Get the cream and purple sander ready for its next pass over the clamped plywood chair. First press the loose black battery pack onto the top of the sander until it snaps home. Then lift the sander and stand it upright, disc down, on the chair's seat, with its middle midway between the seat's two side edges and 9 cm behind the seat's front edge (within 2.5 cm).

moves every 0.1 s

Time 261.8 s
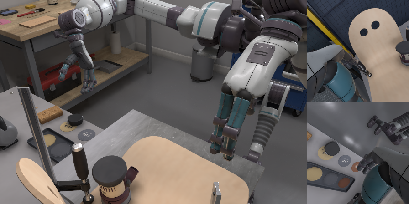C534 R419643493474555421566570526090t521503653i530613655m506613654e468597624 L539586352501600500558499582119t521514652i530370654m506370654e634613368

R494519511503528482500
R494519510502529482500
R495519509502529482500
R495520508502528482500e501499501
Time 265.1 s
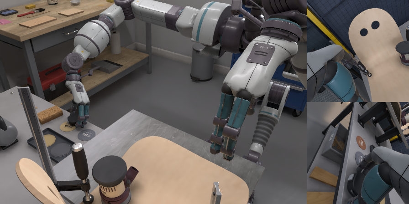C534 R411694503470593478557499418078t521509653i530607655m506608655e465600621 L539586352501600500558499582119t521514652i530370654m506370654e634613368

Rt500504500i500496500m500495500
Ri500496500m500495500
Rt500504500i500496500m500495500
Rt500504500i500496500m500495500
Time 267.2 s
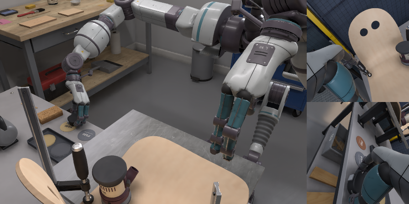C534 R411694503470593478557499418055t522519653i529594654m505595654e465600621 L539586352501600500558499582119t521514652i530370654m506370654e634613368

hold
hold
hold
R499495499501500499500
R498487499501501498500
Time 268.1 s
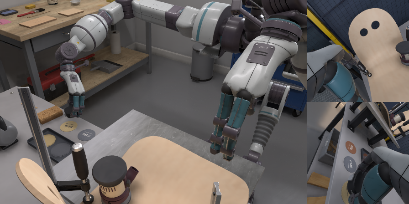C534 R410682502476595480554495416054t522519653i530593654m505594654e465599621 L539586352501600500558499582119t521514652i530370654m506370654e634613368

R495452494500503491500
R497452492500504490500
R500456490500505489500
R503460487500505488500
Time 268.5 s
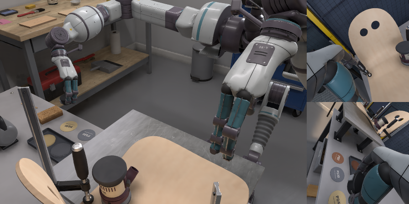C534 R410660498491598481547487413054t522519653i530593654m505594654e464600619 L539586352501600500558499582119t521514652i530370654m506370654e634613368

R506466485500505486500
R509472484500505485500
R513479482500506485500
R515483481499506485500
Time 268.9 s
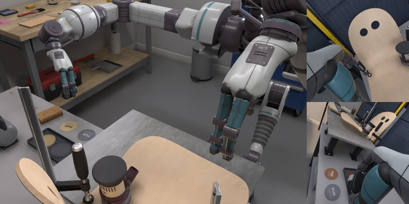C534 R414650492508598481537479410054t522519653i530593654m505594654e461604615 L539586352501600500558499582119t521514652i530370654m506370654e634613368

R516485481499506485500
R516486481500506484500
R516486480500506484500
R516487480499506485500
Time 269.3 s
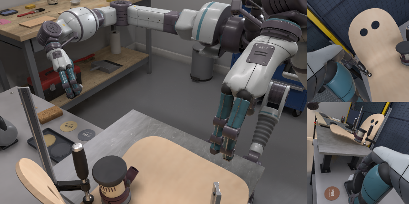C534 R423643483530593479522472407054t522519653i530593654m505594654e458607611 L539586352501600500558499582119t521514652i530370654m506370654e634613368

R516487481499506485500
R517487482499506484500
R517487482500506484500
R517487481500506484500
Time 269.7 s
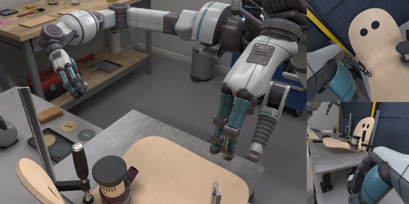C534 R431637475549584475507468405054t522519653i530593654m505594654e457610608 L539586352501600500558499582119t521514652i530370654m506370654e634613368

R517488481499506485500
R517489482499507485500
R518490482500507484500
R519492482500506484500
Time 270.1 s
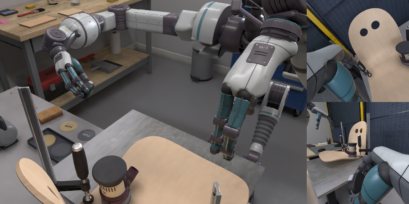C534 R439632467564571470491469406054t522519653i529593654m505594654e456612607 L539586352501600500558499582119t521514652i530370654m506370654e634613368

R519495483499506484500
R521497484499506484500
R522498484500507484500
R523500484500507484500
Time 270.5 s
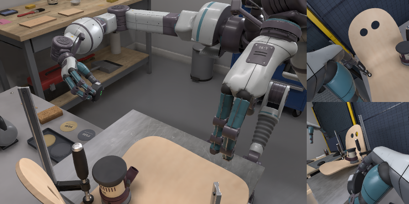C534 R447631460574557464477472407054t522519653i529593654m505594654e456612607 L539586352501600500558499582119t521514652i530370654m506370654e634613368

R524502485499506485500
R524503485499506485500
R524504485500507484500
R524504485500507484500
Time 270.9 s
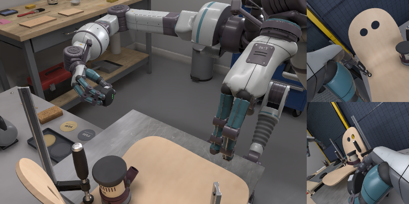C534 R459631453582537456461479410054t522519653i529593654m505594654e456613607 L539586352501600500558499582119t521514652i530370654m506370654e634613368

R525504486500506484500
R525504485499506485500e499502500
R526505485499506485500e498501498
R525503485500506485500e498503496
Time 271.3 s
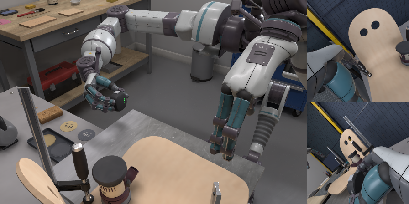C534 R469632446584517449450488414054t521519653i529593654m505594654e456614607 L539586352501600500558499582119t521514652i530370654m506370654e634613368

R524504486500506485500e498507495
R523506488500506487500e499510497
R519509490500504490500e498511495
R515512491500503493500
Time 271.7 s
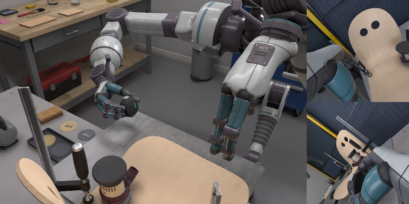C534 R477634441582504443444497418054t521519653i529593654m505594654e455618605 L539586352501600500558499582119t521514652i530370654m506370654e634613368

R512515492500502495500
R511518493500501497500
R508516495
R505513497
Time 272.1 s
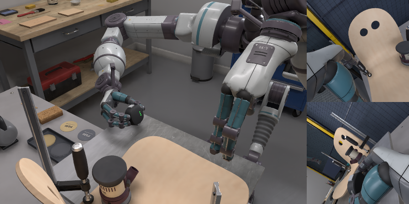C534 R482641438581500442442500419054t521519653i529593654m505594654e454623602 L539586352501600500558499582119t521514652i530370654m506370654e634613368

R503507499
hold
hold
R500501500500500499500
R500503499
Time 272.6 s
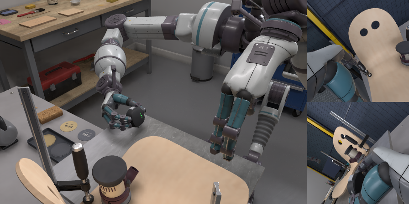C534 R482643438581500442442500419054t521519653i529593654m505594654e454624602 L539586352501600500558499582119t521514652i530370654m506370654e634613368

R501504499499500499500
R501504499499500499500
R501504500499500498500
R501504500t501511499i500492499m501496499
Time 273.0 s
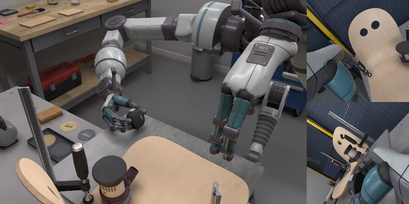C534 R482644438581498442442500419054t521519653i529593654m505594654e454626601 L539586352501600500558499582119t521514652i530370654m506370654e634613368

R500503500499500499500t500504500i500497500m500499500
R499501501t500499500i500501500m500501500
R498500501
R498499502t500499500i500501500m500501500
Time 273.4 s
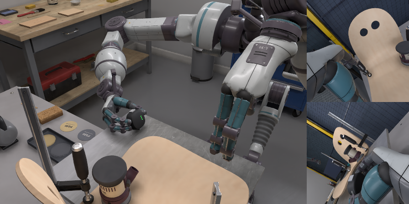C534 R482645438581496442442500419057t521517653i530594654m505595655e454627601 L539586352501600500558499582119t521514652i530370654m506370654e634613368

R498499502i500501500m500501500
R498500502t500497500i500503500m500503500
R497500501t500494500i500508500m500507500
R497500501t500492500i500511500m500510500
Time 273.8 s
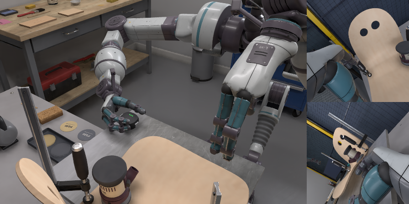C534 R481645439581496442442500419063t521514653i530597654m505598655e454626602 L539586352501600500558499582119t521514652i530370654m506370654e634613368

R498500501t500490500i500513500m500512500
R498500502t501490500i500512500m500511500
R498500502t501494500
R498500501
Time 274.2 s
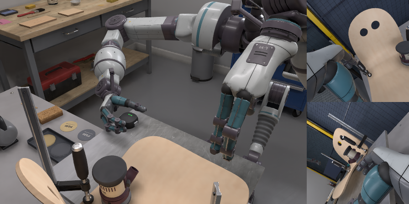C534 R480645439581496442442500419088t521503653i530612655m505612655e455626602 L539586352501600500558499582119t521514652i530370654m506370654e634613368

hold
hold
hold
R500496501
R500492501500501501500
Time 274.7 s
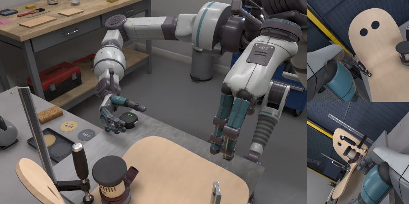C534 R480644439581496442442500419090t522503653i530613655m505613655e455625602 L539586352501600500558499582119t521514652i530370654m506370654e634613368

R500487501501502503500
R500484501501504504500
R500482501502507507500
R501484502504509509500
